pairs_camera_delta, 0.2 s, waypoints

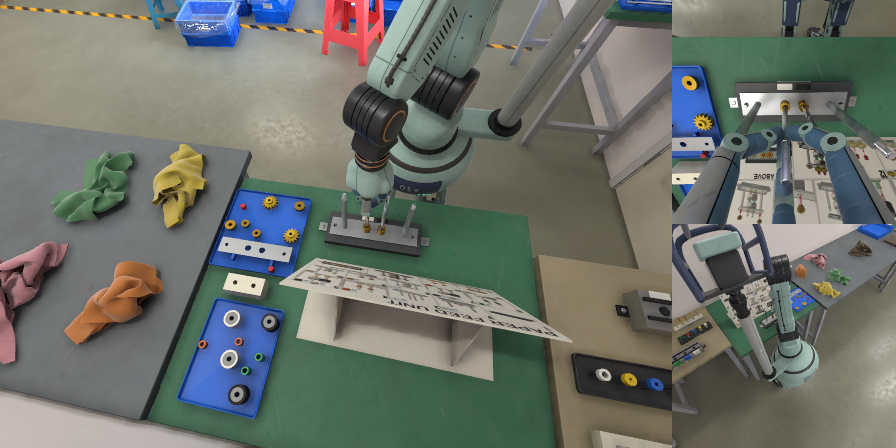R 70 -43 684, 5 48 88, 76 56 -34, 4, tips 0 -9 146, 10 5 146, -8 5 146. Base. Camera 1484, -3 -48 -88

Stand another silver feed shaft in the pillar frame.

grip=+9 thumb thumb_x=+0 thumb_y=-6 thumb_z=+0 index index_x=+5 index_y=+3 index_z=+0 middle middle_x=-5 middle_y=+3 middle_z=+0 | base forward=-1 left=+0 turn_left=+0.0
